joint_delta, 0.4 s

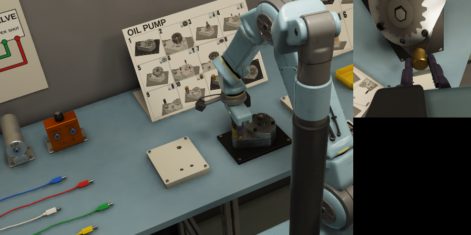R joints -13 20 -9 123 -7 44 88, 455 43 73, -1 0 -100, -99 13 1, 29. Torso joints 437. Camera -518 540 972, 75 -25 -61, -40 -91 -12

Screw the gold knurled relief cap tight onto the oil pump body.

R415502381514568494899471
